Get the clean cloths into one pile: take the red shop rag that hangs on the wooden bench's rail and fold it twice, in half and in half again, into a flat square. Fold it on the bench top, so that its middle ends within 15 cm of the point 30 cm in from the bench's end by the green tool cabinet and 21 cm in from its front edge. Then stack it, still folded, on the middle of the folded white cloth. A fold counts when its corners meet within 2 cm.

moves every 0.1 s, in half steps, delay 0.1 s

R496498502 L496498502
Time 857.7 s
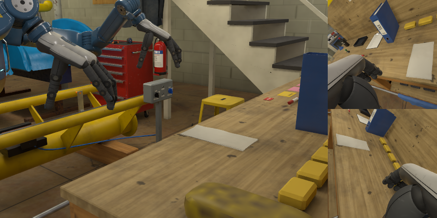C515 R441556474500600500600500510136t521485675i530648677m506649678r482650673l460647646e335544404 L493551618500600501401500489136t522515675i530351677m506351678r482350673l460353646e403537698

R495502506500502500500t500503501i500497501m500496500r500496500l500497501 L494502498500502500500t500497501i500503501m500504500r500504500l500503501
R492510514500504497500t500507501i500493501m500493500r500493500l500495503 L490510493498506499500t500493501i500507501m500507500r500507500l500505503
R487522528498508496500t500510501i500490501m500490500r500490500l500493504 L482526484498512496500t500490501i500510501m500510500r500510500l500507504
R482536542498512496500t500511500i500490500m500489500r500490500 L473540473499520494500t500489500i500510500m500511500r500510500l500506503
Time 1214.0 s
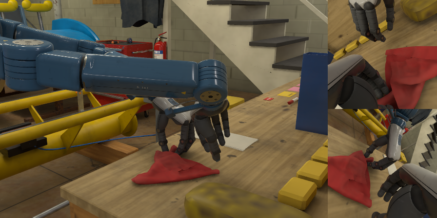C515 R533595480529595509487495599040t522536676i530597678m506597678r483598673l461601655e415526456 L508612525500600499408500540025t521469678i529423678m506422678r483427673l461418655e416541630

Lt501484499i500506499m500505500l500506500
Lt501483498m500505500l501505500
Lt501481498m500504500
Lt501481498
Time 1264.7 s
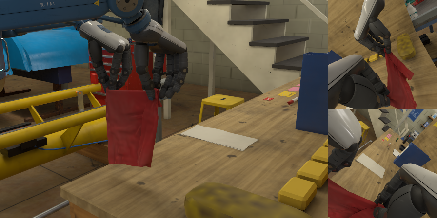C515 R493547469503600503565496576000t522547675i530567677m505566676r483570673l461572655e369500413 L459549498505600498404506529000t519447679i528430678m506430678r483430672l461427656e417496622

L494492498e495488486
R500496500 L496496502
hold
hold
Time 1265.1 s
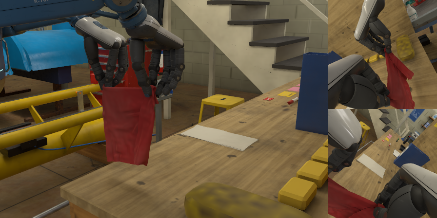C515 R491545467503600503565496576000t522547675i530567677m505566676r483570673l461572655e368500412 L457547496505600498404505529000t519447679i528430678m506430678r483430672l461427656e416491620

hold
hold
hold
hold
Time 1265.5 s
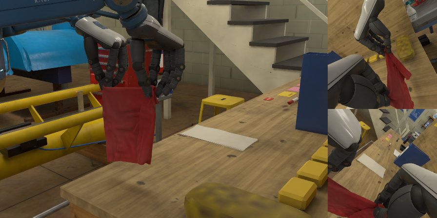C515 R491545467503600502565496576000t522547675i530567677m505566676r483570673l461572655e368500412 L457547496505600498404505529000t519447679i528430678m506430678r483430672l461427656e416491620

hold
hold
hold
hold
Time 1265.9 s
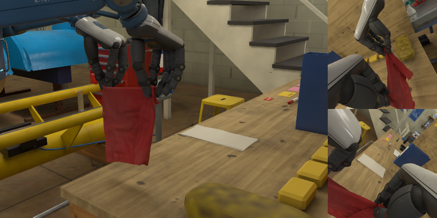C515 R491545467503600502565497576000t522547675i530567677m505566676r483570673l461572655e368500412 L457547496505600498404505529000t519447679i528430678m506430678r483430672l461427656e416491620

hold
hold
hold
hold
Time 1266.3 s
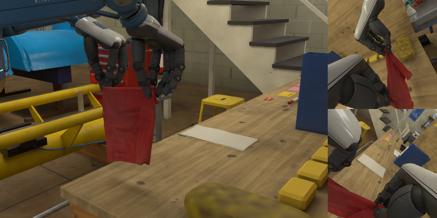C515 R491545467503600502565497576000t522547675i530567677m505566676r483570673l461572655e368500412 L457547496505600498404505529000t519447679i528430678m506430678r483430672l461427656e416491620

hold
hold
hold
hold
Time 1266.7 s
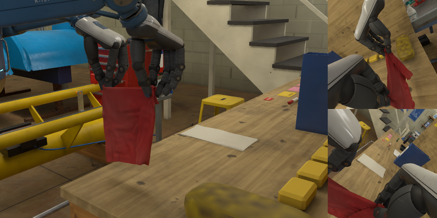C515 R491545467503600502565497576000t522547675i530567677m505566676r483570673l461572655e368500412 L457547496505600498404505529000t519447679i528430678m506430678r483430672l461427656e416491620

hold
hold
hold
hold
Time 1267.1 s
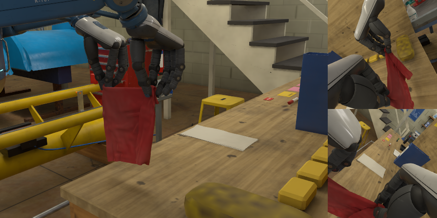C515 R491545467503600502565497576000t522547675i530567677m505566676r483570673l461572655e368500412 L457547496505600498404505529000t519447679i528430678m506430678r483430672l461427656e416491620

hold
hold
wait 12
R499496502500496500500
R499496502501490498500
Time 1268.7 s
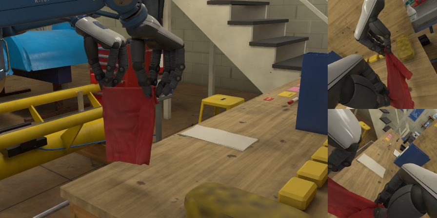C515 R491545467502600502565497576000t522547675i530567677m505566676r483570673l461572655e368500412 L457547496505600498404505529000t519447679i528430678m506430678r483430672l461427656e416491620

R499498502500482497500 L498498503500502497500
R499500502498476499500 L498498503500504497500
R498498503498472499500 L496498505500504497500
R498496503497468498500 L496500505498504496500
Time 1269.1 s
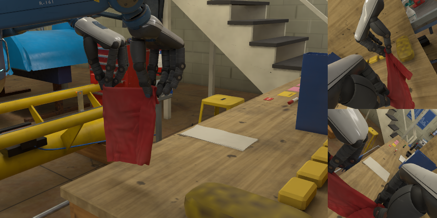C515 R491545467503600503553496585000t522547675i530567677m505566676r483570673l461572655e370500413 L457546496507600498405507530000t519447679i528430678m506430678r483430672l461427656e416491620

R496498502497464498500 L495500504498504496500
R496498502498464499500 L495498504498504496500
R497498500498464499500e543494526 L496498505498506496500
R499498502498464499500
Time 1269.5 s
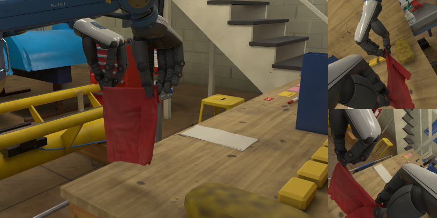C515 R490545467505600502529496596000t522548675i530568677m505566676r483570673l461572655e375501416 L457546496510599496406511533000t519447679i528429678m506430678r483430672l461427656e416491622

R499496502497464500500 L495500506500504497500
R497500500496464499500 L494500505498506496500
R497498500497464498500 L495500504498506496500
R497498500497464498500 L496500505498504496500
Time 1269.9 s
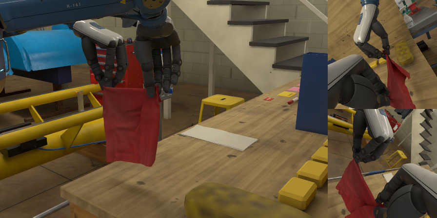C515 R489545467506600503502497600000t522549675i530569678m505566676r483570673l461572655e382500420 L457546496512599495408513536000t519447679i528429678m506430679r483430672l461427656e416491624

R497498500496464499500e546494536 L495500506500504497500
R499498502496464499500 L495500506500504497500
R499496502497468500500 L496500505500504497500
R499500502497474500500 L494500505500504497500
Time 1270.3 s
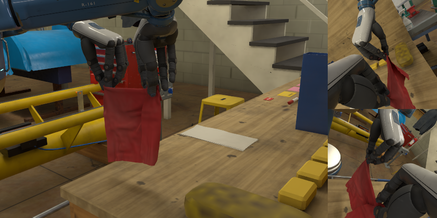C515 R489545467507600503475499597000t523549675i530570678m505566676r483570673l461572655e388499425 L457546496515599494409516538000t519446679i528429678m506430679r483430672l461427656e417492625

R500498500497482500500 L494500505498504499500
R499498502497488500500
R500498500497494500500
R500498500
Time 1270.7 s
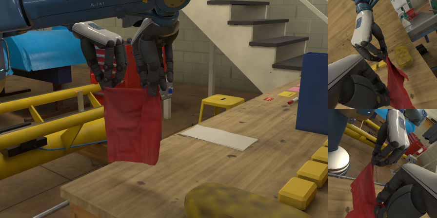C515 R489545468507600503464499593000t523550675i531570678m505566676r483570673l461572655e392499428 L457547496516598493410517539000t519446679i528429678m506430679r483430672l461427656e417492627

hold
hold
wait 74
R496498502500500497500 L497498510501504498500
R492500504502500497500 L502498518500508497500
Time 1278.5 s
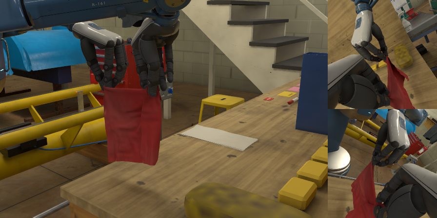C515 R489545468506600503464500593000t523550675i531570678m505566676r483570673l461572655e393499429 L457547496516598493410517539000t519446679i528429678m506430679r483430672l461427656e417492627

R486500505504500495500 L505498528498512496500
R480500508504502495500e485506487 L510498537498516496500
R473502510506502495500e477506481 L515498548496520495500
R470502511509502494500 L519498553495524494500
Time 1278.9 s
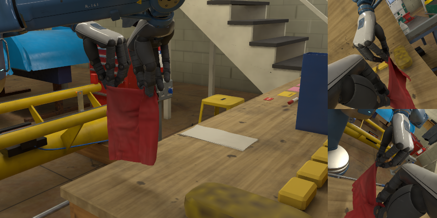C515 R486546469509599505464499593000t523550675i531570678m505566676r483570673l461572655e389499425 L459546500518598491414520546000t519446679i528429678m506430679r483430672l461427656e418493634

R468504514509502494500 L520498554495526494500e504522580
R467504515509502494500 L523498554495526494500e501522577
R463504518509502494500 L524498552495526494500e498520575
R459506520509502494500 L525498550495526494500e496522571
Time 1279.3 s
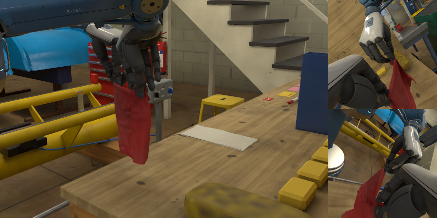C515 R480547472514598510466495594000t523550675i530570678m505566676r483570673l461572655e380502419 L463546510521596484425526560000t519446679i528429678m506430679r483430672l461427656e418496651

R456506523509502494500 L528498547495526494500
R456506527508502496500 L529500545495526494500
R456506530508502496500 L528500543495524494500
R457506533508502496500 L530498541496522495500
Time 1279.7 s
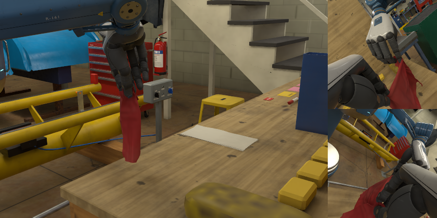C515 R471548477518597515467491594000t523550675i530570678m505566676r483570673l461572655e370505413 L469546519522595477439532573000t519446679i528429678m506430679r483430672l461427656e417500665

R458504534 L529498535496520495500
R460506535504500498500 L527498531496518495500
R462506536504500498500 L526500529496516495500
R463506538 L526500526496514495500e497506515
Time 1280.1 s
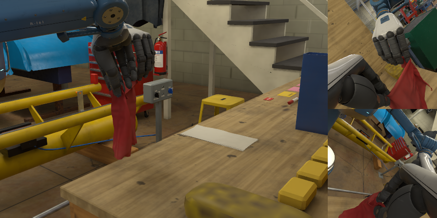C515 R463549485522596518468489594000t523550675i530570678m505566676r483570673l461572655e363507409 L474546524522593472453536581000t519446679i528429678m506430679r483430672l461427656e415502673

R467504533503500500500 L524500525498512496500e499508509
R470502528 L521498522498510496500e499512509
R476502520503498500500 L518498520498508496500
R483502510 L516496519
